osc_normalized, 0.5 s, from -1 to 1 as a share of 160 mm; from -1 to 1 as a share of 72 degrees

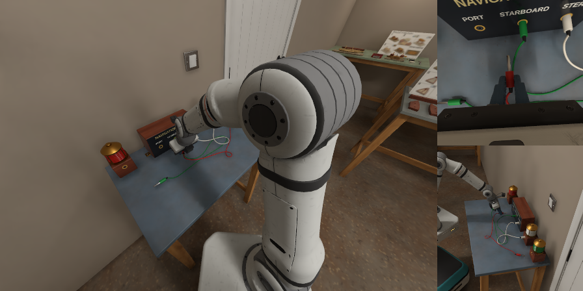R 456 359 69, 30 33 -89, 74 -67 0, 13. Base. Camera 5 156 564, 71 5 -70, 7 -100 0

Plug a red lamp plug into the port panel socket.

[-0.044, 0.355, -0.058, -0.001, -0.002, 0.023, 1.00, 0.000, 0.000, 0.000]
